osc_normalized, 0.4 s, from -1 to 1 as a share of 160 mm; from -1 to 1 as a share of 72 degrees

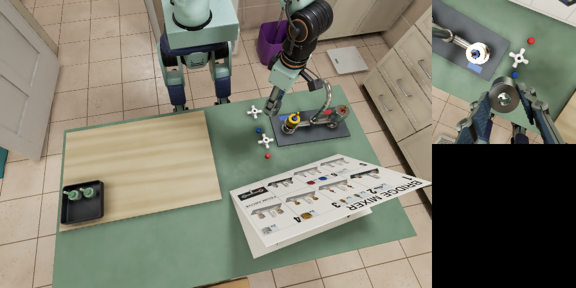R 449 193 1044, 0 0 -100, 67 -74 0, 48. Base. Camera 804 -71 1639, -39 8 -92, 20 98 1

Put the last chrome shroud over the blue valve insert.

[0.164, 0.440, 0.125, 0.000, 0.000, 0.000, 0.42, 0.000, 0.000, 0.000]
